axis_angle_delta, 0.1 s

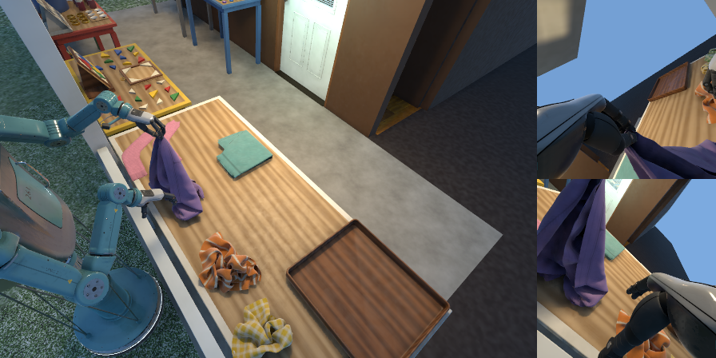R 416 -126 1044, 0 0 -100, 100 0 0, 96, tips 15 -12 123, 21 106 124, 4 106 125. L 551 98 1184, 30 -28 -91, -67 62 -41, 0, tips 16 -43 122, 21 -56 126, 4 -53 124. Base. Camera 368 -845 1970, 41 49 -77, 80 -60 4

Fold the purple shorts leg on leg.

right position: 0.0 0.0 0.0
left position: 0.7 0.0 3.6; rotation: -0.67 -0.74 0.01 3.3; thumb: 0.4 -3.1 -1.7; index: -0.2 2.6 -1.3; middle: 0.1 0.9 -0.5
base: 0.0 0.0 0.0
